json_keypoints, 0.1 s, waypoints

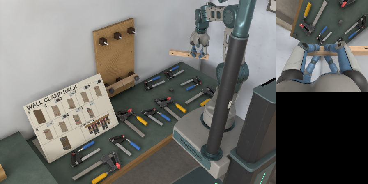R 480 -265 268, 12 -14 -98, 99 -7 13, 28, tips 0 -22 157, 22 0 156, 0 25 157, -25 0 157. Base. Camera -533 855 1119, 65 -45 -61, -57 -82 0
{"arm": {"points": [465.6, -247.9, 386.5, 455.9, -263.0, 265.5, 503.2, -266.3, 271.5], "thumb": [0.0, -21.9, 157.1], "index": [22.4, 0.0, 156.5], "middle": [0.0, 24.9, 156.6], "ring": [-25.1, 0.0, 156.7]}, "base": [0.0, 0.0, 0.000]}

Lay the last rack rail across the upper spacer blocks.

{"arm": {"points": [478.0, -177.7, 446.7, 478.1, -192.8, 326.5, 510.6, -187.1, 330.4], "thumb": [0.0, -7.7, 150.7], "index": [3.5, 0.0, 146.6], "middle": [0.0, 4.8, 146.7], "ring": [-4.4, 0.0, 146.6]}, "base": [0.0, 0.0, -0.001]}
